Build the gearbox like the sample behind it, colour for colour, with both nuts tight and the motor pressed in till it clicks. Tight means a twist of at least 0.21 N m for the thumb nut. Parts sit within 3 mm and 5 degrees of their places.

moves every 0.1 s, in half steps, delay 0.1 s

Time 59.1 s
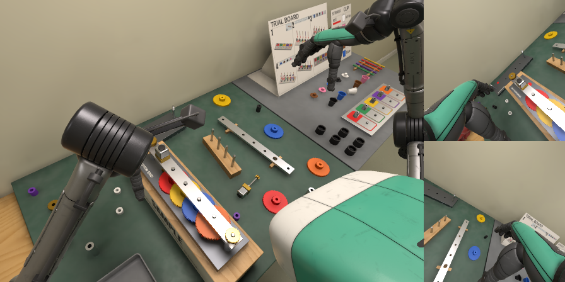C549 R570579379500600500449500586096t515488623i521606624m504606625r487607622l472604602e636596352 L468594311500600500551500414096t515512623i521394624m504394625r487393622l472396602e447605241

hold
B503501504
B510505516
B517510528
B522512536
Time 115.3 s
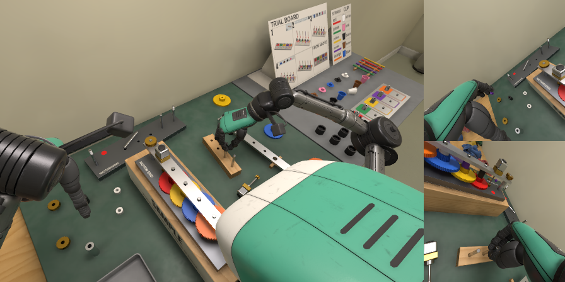C549 R523635363500600501400500499000t515541624i521553625m503554625r490540566l478540559e626616362 L447594302500600500562500422096t515512623i521394624m504394625r487393622l472396602e435606229

Ri500501500
Ri500503501
Ri501504501
Ri501504501
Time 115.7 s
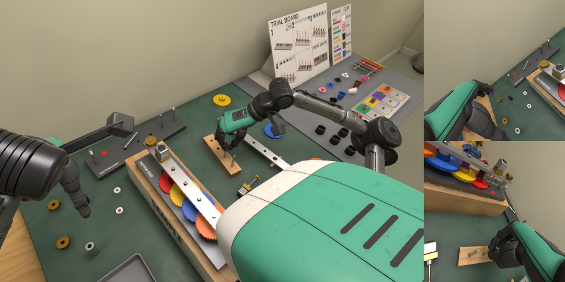C549 R523635363500600501400500499000t515541624i521555625m503554625r490540566l478540559e626616362 L447594302500600500562500422096t515512623i521394624m504394625r487393622l472396602e435606229

hold
Ri500501500
Ri499498499
Ri499495498
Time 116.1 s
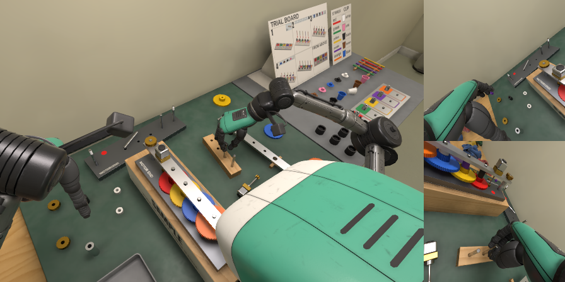C549 R523635363500600501400500499000t515541624i521558626m503554625r490540566l478540559e626616362 L447594302500600500562500422096t515512623i521394624m504394625r487393622l472396602e435606229

Ri499494498
Ri499496499
Ri499497500
Ri500497500
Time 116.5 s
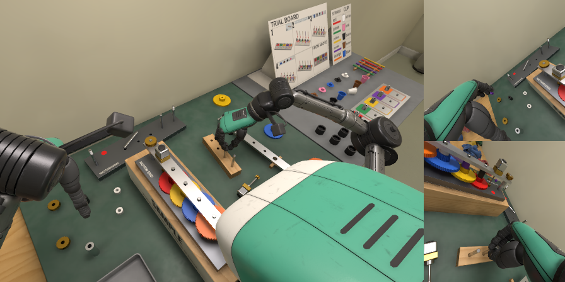C549 R523635363500600501400500499000t515541624i521554625m503554625r490540566l478540559e626616362 L447594302500600500562500422096t515512623i521394624m504394625r487393622l472396602e435606229

Ri500499500
Ri501501501
Ri501504501
hold
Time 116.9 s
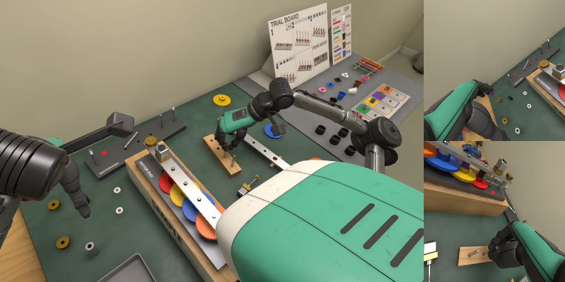C549 R523635363500600501400500499000t515541624i521554626m503554625r490540566l478540559e626616362 L447594302500600500562500422096t515512623i521394624m504394625r487393622l472396602e435606229

Ri501503501
Ri500503500
Ri499503500
Ri499503500
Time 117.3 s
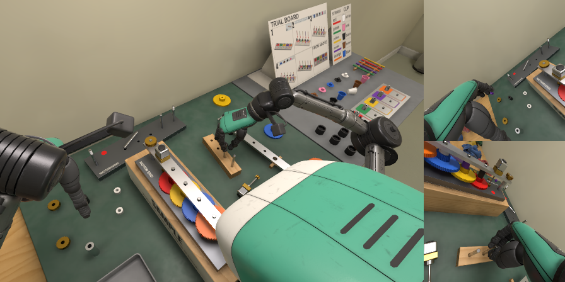C549 R523635363500600501400500499000t515541624i522559626m503554625r490540566l478540559e626616362 L447594302500600500562500422096t515512623i521394624m504394625r487393622l472396602e435606229

Ri499499499
Ri499494498
hold
Ri499497500
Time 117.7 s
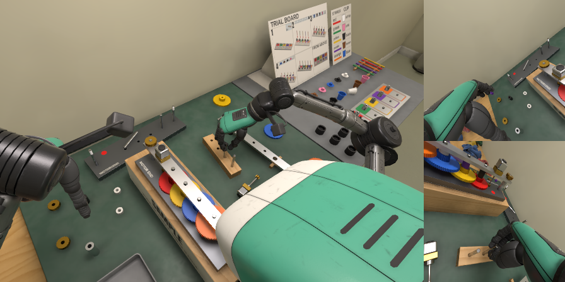C549 R523635363500600501400500499000t515541624i521557625m503554625r490540566l478540559e626616362 L447594302500600500562500422096t515512623i521394624m504394625r487393622l472396602e435606229

Ri500500501
Ri500502501
Ri500501500m500499500
Rm500499499
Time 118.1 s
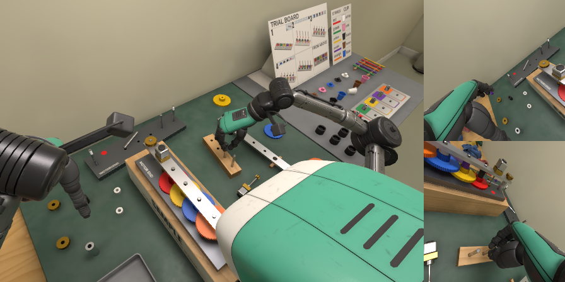C549 R523635363500600501400500499000t515541624i520557626m503554625r490540566l478540559e626616362 L447594302500600500562500422096t515512623i521394624m504394625r487393622l472396602e435606229

Rm500498499
hold
hold
Rm501500500
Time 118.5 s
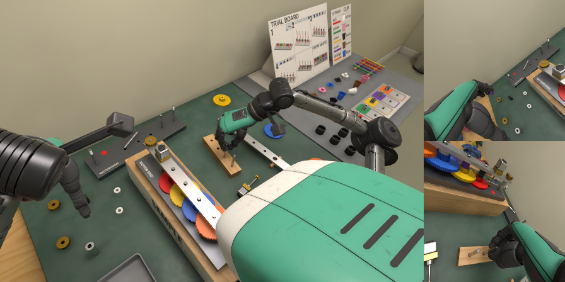C549 R523635363500600501400500499000t515541624i520558626m503552624r490540566l478540559e626616362 L447594302500600500562500422096t515512623i521394624m504394625r487393622l472396602e435606229

Rm500501500
hold
hold
hold
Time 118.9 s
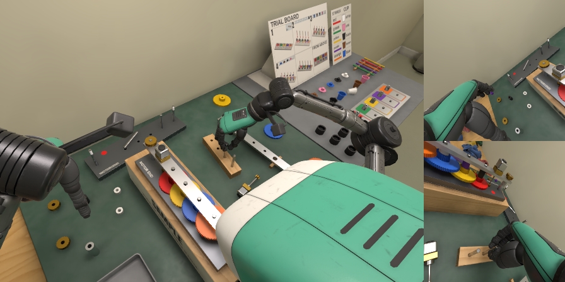C549 R523635363500600501400500499000t515541624i520558626m503553624r490540566l478540559e626616362 L447594302500600500562500422096t515512623i521394624m504394625r487393622l472396602e435606229

Rm500499500
R501498498
R500494500
R498488499
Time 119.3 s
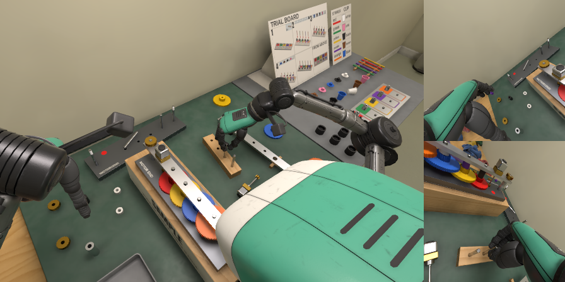C549 R523635363500600501400500499000t515541624i520558626m503552624r490540566l478540559e626616362 L447594302500600500562500422096t515512623i521394624m504394625r487393622l472396602e435606229

R498482499m500501500
R500474500
R499466502
R497462503
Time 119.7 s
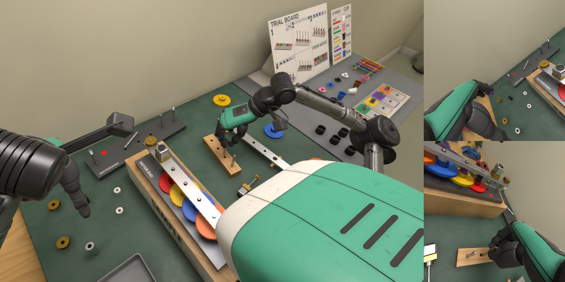C549 R523631363500600500400500499000t515541624i520558626m503552624r490540566l478540559e624615363 L447594302500600500562500422096t515512623i521394624m504394625r487393622l472396602e435606229

R488460508
R477464515500502500500i499500500m500499500
R465474523500506500500
R453484531500508500500e453484513
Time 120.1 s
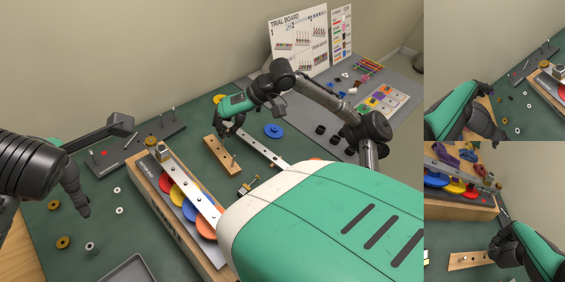C549 R519623365500600500400500500000t515541624i520558626m503552624r490540566l478540559e619613365 L447594302500600500562500422096t515512623i521394624m504394625r487393622l472396602e435606229

R446490533500508500500m500501500
R446492533500508500500i501499500m500501501
R445498535500508500500
R441496537502510501500
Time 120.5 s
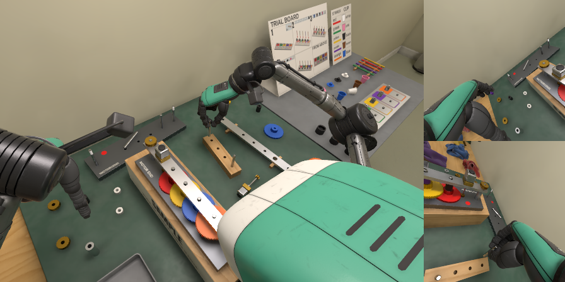C549 R506621374501600499400501507000t515541624i520558626m503552625r490540566l478540559e605610368 L447594302500600500562500422096t515512623i521394624m504394625r487393622l472396602e435605229

R442494535502510501500
R443492534502508501500
R442494532502508501500e446484499
R440496528502510501500
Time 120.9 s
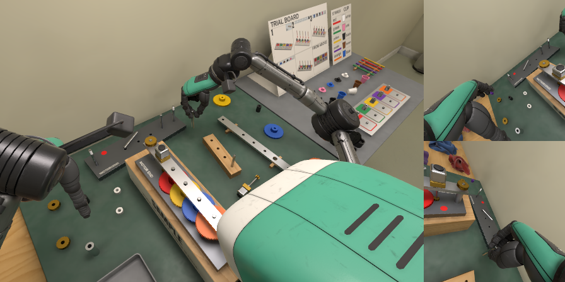C549 R493619381501600499401501513000t515541624i521558626m503552625r490540566l478540559e592607369 L447594302500600500562500422096t515512623i521394624m504394625r487393622l472396602e435605229

R438498516502510501500
R436498502502508501500
R435500493502508501500
R436502489502508501500
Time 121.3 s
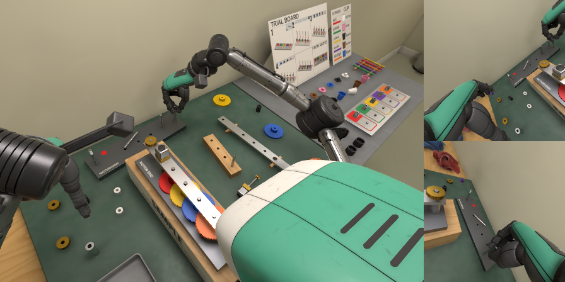C549 R479619383501600499402501520000t515541624i521558626m503552625r490540566l478540559e579605367 L447594302500600500562500422096t515512623i521394624m504394625r487393622l472396602e435606229

R436506489502506501500m500500499
R437508492502506501500
R445514501i499500500
R454522508502502501500
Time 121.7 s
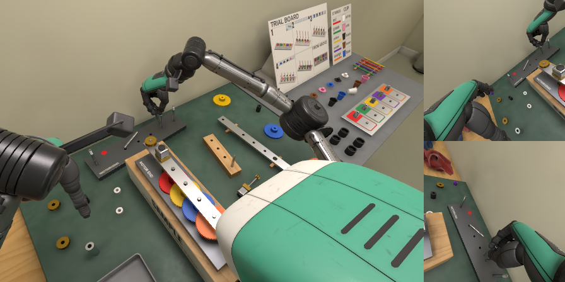C549 R467621382501600500403501524000t515541624i521558626m503552624r490540566l478540559e569604364 L447594302500600500562500422096t515512623i521394624m504394625r487393622l472396602e435606229

R468528510m500500501e475504490
R481530507
R492526504
R499524502
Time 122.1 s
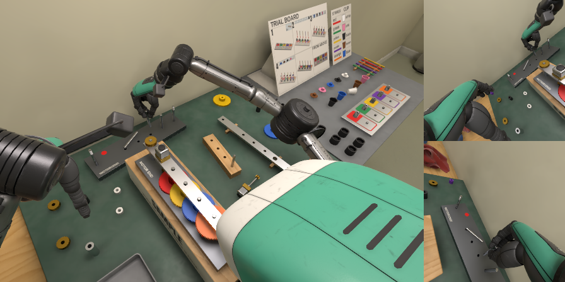C549 R461627384500600500403500524000t515541624i520559626m503552625r490540566l478540559e562605361 L447594302500600500562500422096t515512623i521394624m504394625r487393622l472396602e435605229

R502516501i500499499m500501500
R500510500
hold
hold
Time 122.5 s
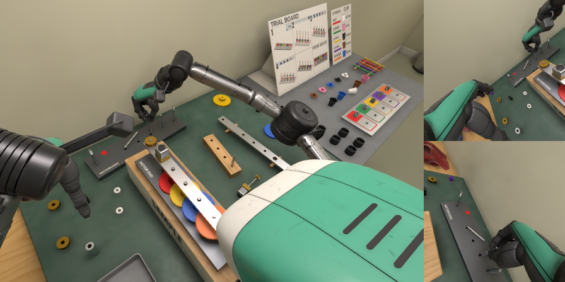C549 R461631384500600500403500524000t515541624i520559626m503552625r490540566l478540559e563607362 L447594302500600500562500422096t515512623i521394624m504394625r487393622l472396602e435605229

Ri500499500
hold
hold
hold
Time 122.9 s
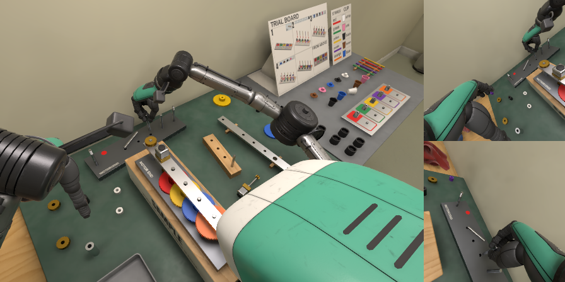C549 R461631384500600500403500524000t515541624i520559626m503552625r490540566l478540559e563607362 L447594302500600500562500422096t515512623i521394624m504394625r487393622l472396602e435605229

hold
R502500501499500502500
R503502503497500503500
R504506501495500503500
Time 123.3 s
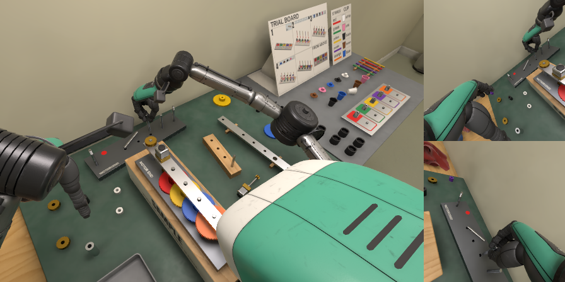C549 R461631384499600500403500524000t515541624i520559626m503552625r490540566l478540559e563607362 L447594302500600500562500422096t515512623i521394624m504394625r487393622l472396602e435605229

R506508499492500504500
R504508501495500503500
R503504503497500503500
hold
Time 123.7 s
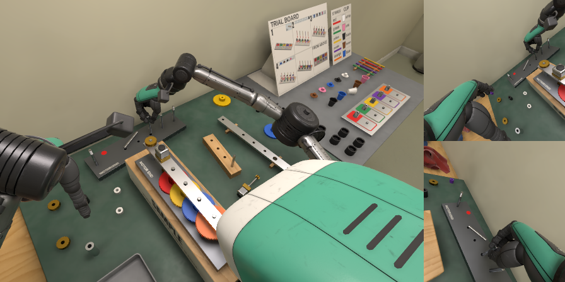C549 R461633384497600496403498524000t515541624i520559626m503552625r490540566l478540559e565610363 L447594302500600500562500422096t515512623i521394624m504394625r487393622l472396602e435605229

hold
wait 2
R500502497
R498504496
R500506497
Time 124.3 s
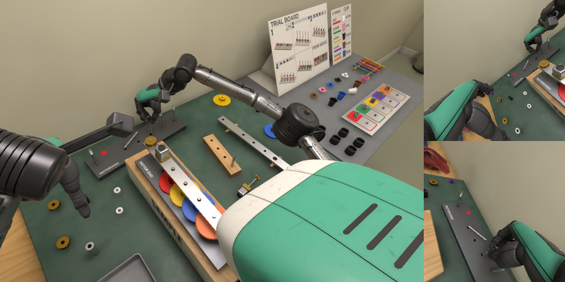C549 R461633384497600495403498524000t515541624i520559626m503552625r490540566l478540559e565610364 L447594302500600500562500422096t515512623i521394624m504394625r487393622l472396602e435605229

R500506497
hold
hold
hold
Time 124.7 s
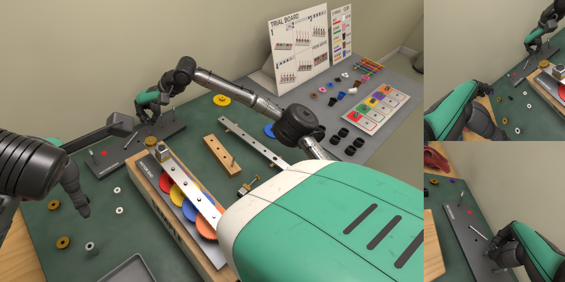C549 R461634383497600495403498524000t515541624i520559626m503552625r490540566l478540559e565611364 L447594302500600500562500422096t515512623i521394624m504394625r487393622l472396602e435605229

hold
hold
R503496500
hold
hold
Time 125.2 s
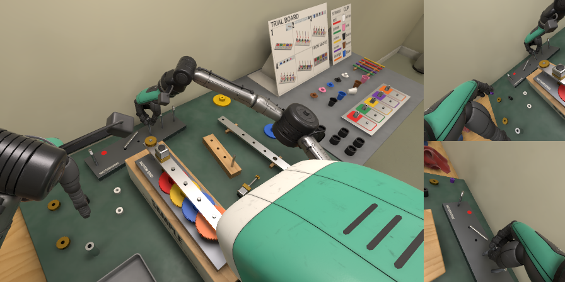C549 R461634383497600495403498524000t515541624i520559626m503552625r490540566l478540559e566611364 L447594302500600500562500422096t515512623i521394624m504394625r487393622l472396602e435605229

R500500500
hold
hold
hold
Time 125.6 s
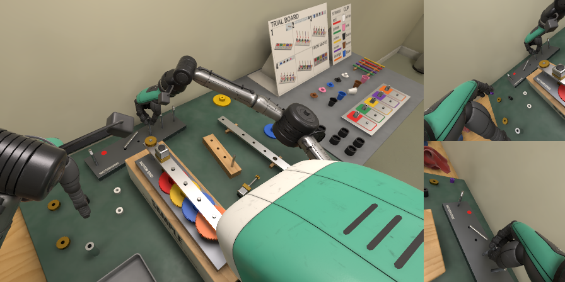C549 R461634384497600495403498524000t515541624i520559626m503552625r490540566l478540559e566611364 L447594302500600500562500422096t515512623i521394624m504394625r487393622l472396602e435605229

hold
hold
R500502497
R500504497
